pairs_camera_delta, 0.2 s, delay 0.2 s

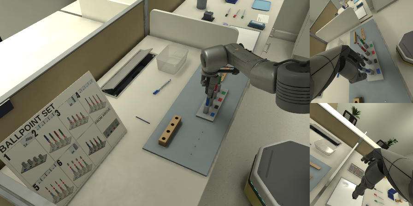R 475 -623 1309, 0 73 69, -89 -32 33, 104, tips 9 -10 133, 25 112 135, 7 113 135, -11 113 131. L 227 -41 1105, -3 83 55, -17 54 -82, 21, tips 16 -32 134, 26 -69 135, 7 -70 135, -11 -44 71. Base. Camera 865, 1 -73 -69

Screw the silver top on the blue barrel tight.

R: position x=+0 y=+0 z=+0 | L: position x=+2 y=-2 z=+1 rotation rx=+1.1 ry=-36.0 rz=-33.8 grip=-1 thumb thumb_x=+0 thumb_y=+0 thumb_z=+0 index index_x=+0 index_y=+1 index_z=+0 middle middle_x=+0 middle_y=+0 middle_z=+0 ring ring_x=+0 ring_y=+0 ring_z=-1 | base forward=+0 left=+0 turn_left=+0.0
